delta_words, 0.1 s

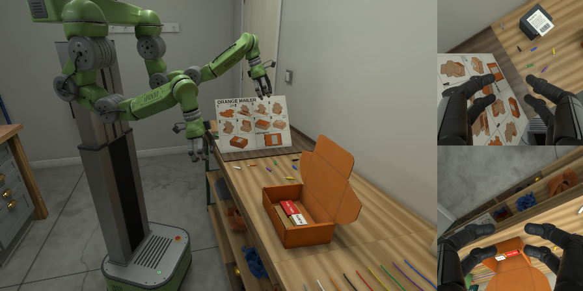R -53 404 778, 25 97 -7, 27 0 96, 39, tips 19 -28 131, 18 28 131, -18 28 131, -18 -28 130. L 230 271 1194, 37 93 -5, -33 8 -94, 47, tips 18 31 147, 18 -31 146, -18 -31 146, -18 32 147. Base. Camera 1464, -1 42 91, 100 2 0

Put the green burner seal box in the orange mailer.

R near 1 tipaway 0 open 1t500500500i500501500m500500500r500500500 L near 1 tipaway 0 open 1i500499500r500500500 B474497559
